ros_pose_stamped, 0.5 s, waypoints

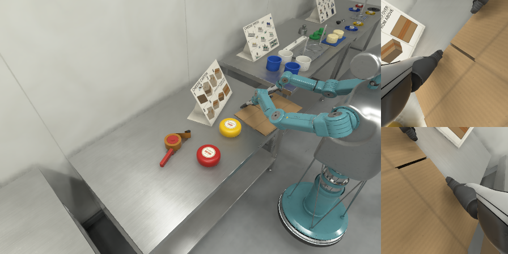R 629 -151 798, -23 -4 -97, 95 18 -24, 29, tips 56 104 75, 26 142 99, 4 153 102. L 620 74 797, -24 3 -97, -96 12 24, 29, tips 55 -104 74, 27 -142 99, 5 -153 102. Base. Camera -152 1180 1946, 58 -42 -70, -62 -79 -4
right_pose: {position: {x: 0.6289, y: -0.1511, z: 0.7976}, orientation: {x: -0.634, y: -0.764, z: 0.092, w: 0.076}}
right_gripper: {position: 0.0287}
right_thumb: {thumb_x: 0.0559, thumb_y: 0.1038, thumb_z: 0.0746}
right_index: {index_x: 0.0265, index_y: 0.1420, index_z: 0.0990}
right_middle: {middle_x: 0.0038, middle_y: 0.1528, middle_z: 0.1023}
left_pose: {position: {x: 0.6204, y: 0.0738, z: 0.7974}, orientation: {x: 0.659, y: -0.742, z: -0.091, w: 0.081}}
left_gripper: {position: 0.0288}
left_thumb: {thumb_x: 0.0553, thumb_y: -0.1036, thumb_z: 0.0741}
left_index: {index_x: 0.0267, index_y: -0.1417, index_z: 0.0994}
left_middle: {middle_x: 0.0047, middle_y: -0.1533, middle_z: 0.1024}
base: {forward: 0.0000, left: 0.0000, turn_left: 0.000}

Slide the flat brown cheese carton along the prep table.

right_pose: {position: {x: 0.6291, y: -0.1511, z: 0.7974}, orientation: {x: -0.635, y: -0.763, z: 0.092, w: 0.076}}
right_gripper: {position: 0.0295}
right_thumb: {thumb_x: 0.0552, thumb_y: 0.1034, thumb_z: 0.0750}
right_index: {index_x: 0.0266, index_y: 0.1441, index_z: 0.0970}
left_pose: {position: {x: 0.6205, y: 0.0738, z: 0.7971}, orientation: {x: 0.659, y: -0.742, z: -0.091, w: 0.082}}
left_gripper: {position: 0.0289}
left_thumb: {thumb_x: 0.0553, thumb_y: -0.1036, thumb_z: 0.0742}
left_index: {index_x: 0.0266, index_y: -0.1440, index_z: 0.0956}
left_middle: {middle_x: 0.0046, middle_y: -0.1526, middle_z: 0.1021}
base: {forward: -0.0033, left: 0.0000, turn_left: 0.000}
